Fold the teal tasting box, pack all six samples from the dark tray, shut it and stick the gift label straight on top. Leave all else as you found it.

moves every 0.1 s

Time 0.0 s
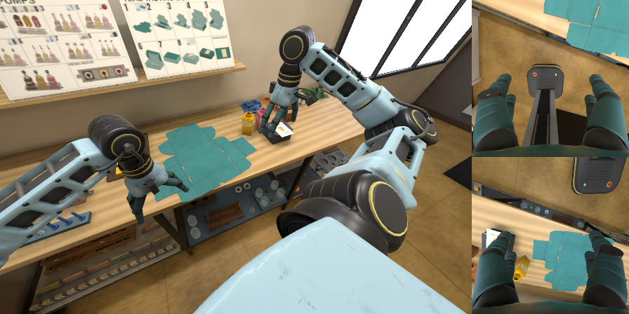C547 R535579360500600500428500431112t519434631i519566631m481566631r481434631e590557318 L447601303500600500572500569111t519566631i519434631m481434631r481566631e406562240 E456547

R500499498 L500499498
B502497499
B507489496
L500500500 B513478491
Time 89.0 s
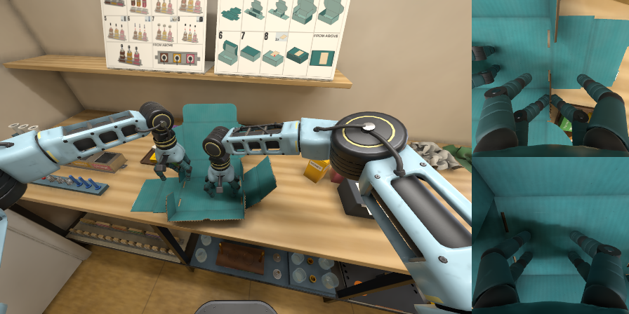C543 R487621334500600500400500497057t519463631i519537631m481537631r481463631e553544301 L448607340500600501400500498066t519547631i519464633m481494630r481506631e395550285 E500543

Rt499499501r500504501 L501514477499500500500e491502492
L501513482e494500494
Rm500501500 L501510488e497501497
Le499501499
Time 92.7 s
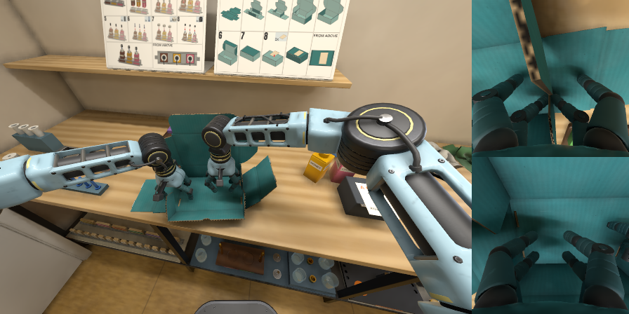C543 R488610333499600500400499497037t518474631i519527631m481527631r481474631e555540301 L448621333501599512401500512078t519548631i519453630m481493630r481508631e388554279 E500543

R522448487t500513496i500481494m500481494r500519494e529469491
R537463481t500502500i500497500m500497500r500502500e543474489 Li500502501
R547488476t500499500e551484489
R547508475i500507502e549495490 Lt500498502
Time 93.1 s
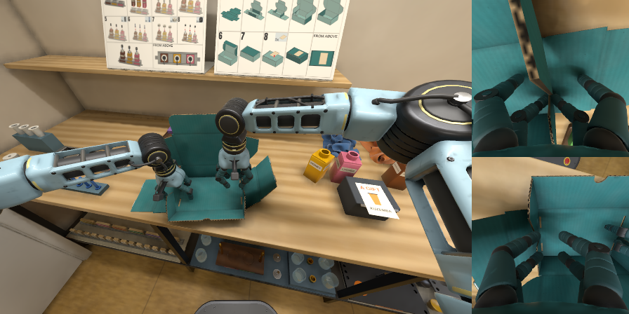C543 R500600327499600501400499496028t518477631i519521631m481521630r481479631e567531298 L448621333502599512401501512078t519548630i519453631m481493630r481508631e388554279 E500543

R534524479e534503494
R519529485
R506523492
L498513500
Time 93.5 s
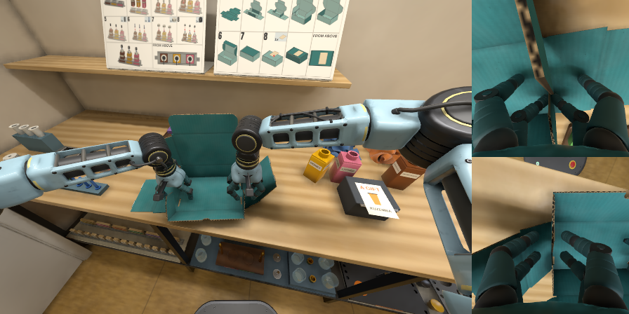C543 R506607322499600500400499496031t518476631i519524631m481524631r481476631e575533296 L448621333501599512401500512078t519548632i519454631m481493630r481508632e388554280 E500543

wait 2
R500501500
hold
Rt500517500i500490501
Rt500524494i500482494
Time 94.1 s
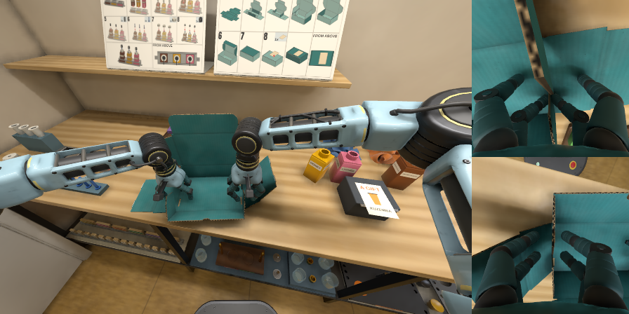C543 R506608322500600500400500496028t518479631i519523631m481524631r481476631e575533297 L448621333501599512401500512078t519548632i519453631m481493630r481508631e388554280 E500543

Rt500525492i500482494
Rt500521490i500482493
Rt500519489i500483491
Rt500523485
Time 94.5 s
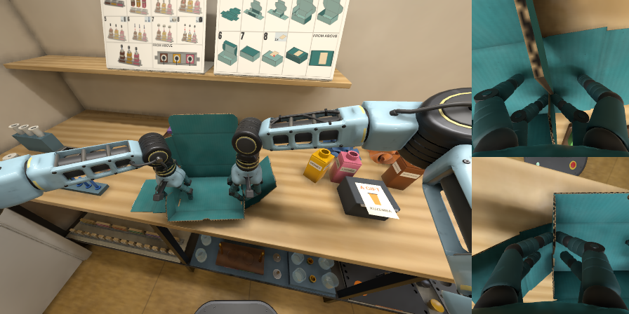C543 R506608322500600500400500497000t518499626i519512629m481524631r481476631e575533297 L448621333501599512401500512078t519548632i519453631m481493630r481508631e388554280 E500543

Rt501524482
Rt501525478
Rt501524477
Rt500523476
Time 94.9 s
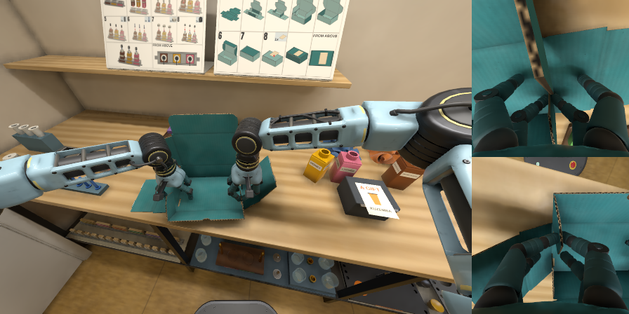C543 R506608322499600500400499496000t519508622i519520630m481524631r481476631e575533297 L448621333501599512401500512078t519548632i519453631m481493630r481508631e388554280 E500543

hold
hold
Rt499498503
Rt498496505
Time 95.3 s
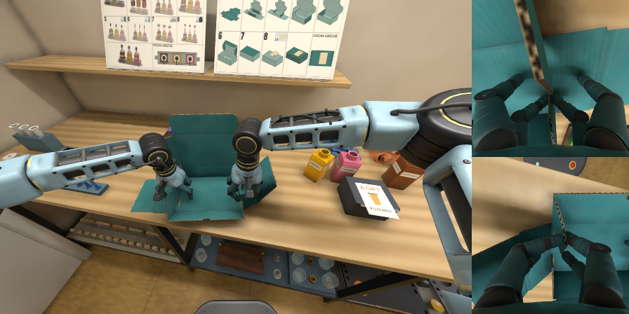C543 R506608322499600500400499496000t519511618i519522631m481526631r481476631e576533297 L448621333501599512401500512078t519548632i519453631m481493630r481508631e388554280 E500543

R499500501t498495506
R497501506t498499504
R495501511t500507498
R495503517t501513493
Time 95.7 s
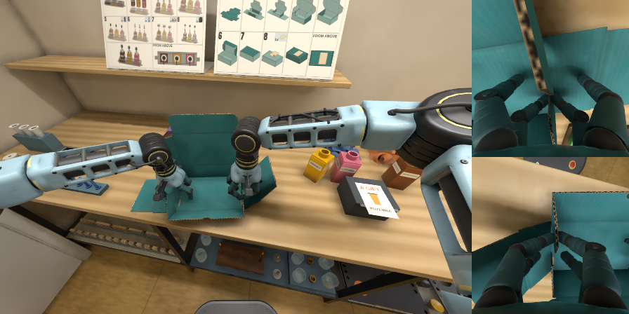C543 R506608324499600500400499497000t517501628i519515630m481525631r481476631e574534297 L448621333501599512401500511078t519548632i519453631m481493630r481508631e388554280 E500543

R496505521
R498508523
R498511523
R498513521
